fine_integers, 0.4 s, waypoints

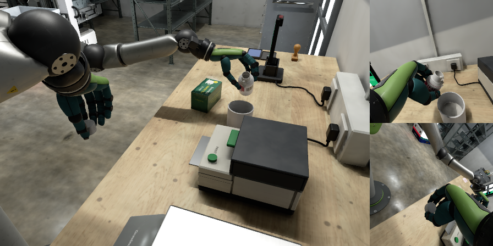R 488 91 209, 0 0 -100, -50 87 0, 22, tips 15 28 124, 20 65 125, 4 65 125, -12 60 121, -27 62 109. L 734 517 140, 58 -23 -78, -79 -40 -46, 36, tips 19 -22 124, 21 -73 125, 4 -73 125, -13 -69 121, -28 -67 110. Camera 804 -209 502, -28 75 -59, 94 34 -1
48841,9118,20852,8149,-30331,8,2178,1461,2814,12404,2049,6472,12519,396,6512,12476,-1249,5975,12112,-2709,6192,10925,73374,51693,13951,-23213,16207,-9577,3578,1880,-2187,12434,2070,-7252,12521,357,-7277,12538,-1282,-6933,12103,-2788,-6672,10954

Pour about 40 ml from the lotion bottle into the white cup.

48844,9109,20854,8147,-30331,8,649,1800,5700,11313,2037,4331,11652,434,5712,12225,-1250,5968,12114,-2704,6241,10926,73143,51811,15495,-25512,15518,-13232,2102,2058,-6863,10327,2009,-4547,11623,446,-5730,12029,-1203,-6482,12013,-2781,-6659,10952
